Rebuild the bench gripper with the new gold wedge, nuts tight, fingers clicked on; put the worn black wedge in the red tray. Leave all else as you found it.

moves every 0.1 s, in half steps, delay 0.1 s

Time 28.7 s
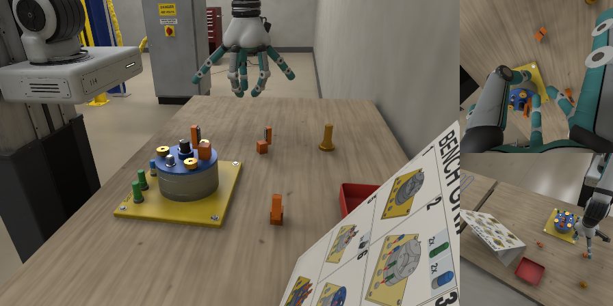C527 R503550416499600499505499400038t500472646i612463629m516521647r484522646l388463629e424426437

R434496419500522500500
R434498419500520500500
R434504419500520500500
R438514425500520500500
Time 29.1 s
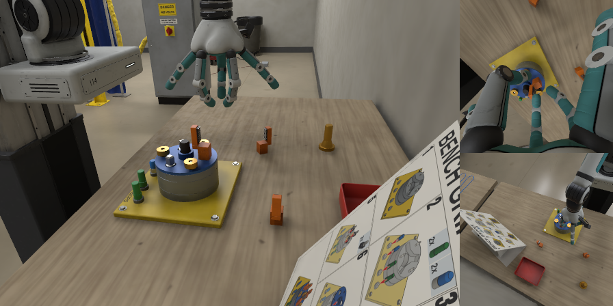C527 R488550398499600500489500401038t500472646i612463629m516521647r484522646l388463629e417424434

R457546450498516499500
R479576475498512499500
R493580491
R499566497
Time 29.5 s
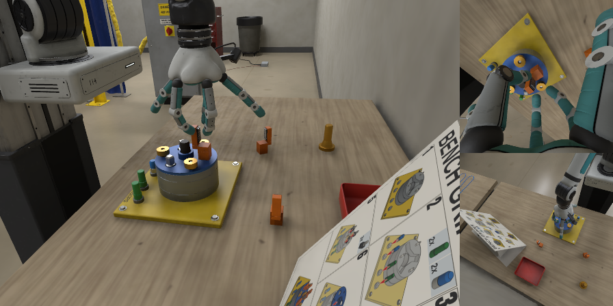C527 R483564391500600500479500402038t500472646i612463629m516521647r484522646l388463629e423427427

R497548501
R497532501
R497516501
hold
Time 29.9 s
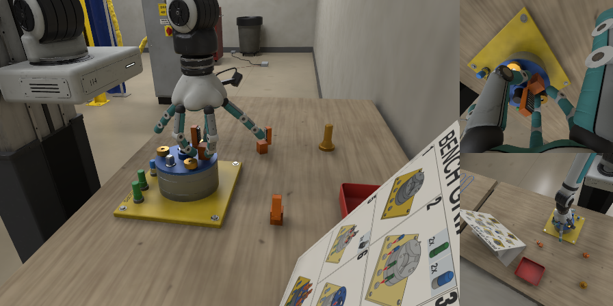C527 R483571391500600500480500402038t500472646i612463629m516521647r484522646l388463629e428429425

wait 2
Rt500503500m497497500r502498500
Rt500504500m496496500r502496500
Rt500504500m496495499r502496500
Rt500504500m497495499r502496500
